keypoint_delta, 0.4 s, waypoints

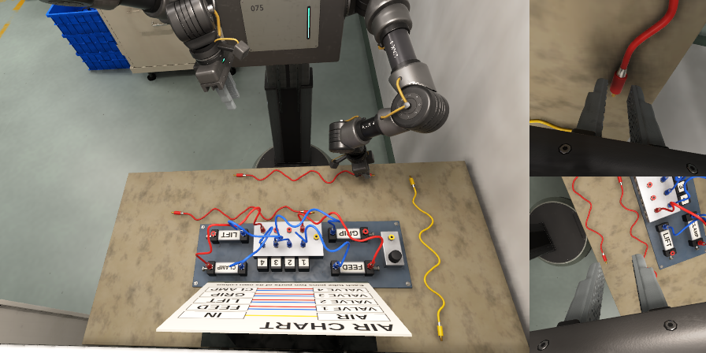R -140 554 536, 20 97 -12, -16 -9 -98, 30. L 266 1017 574, 40 92 -2, 6 0 100, 22. Base. Camera 1048, -9 87 49, 99 11 0

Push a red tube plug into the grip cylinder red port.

R500500500 L503516501500499499499499499 B500500500
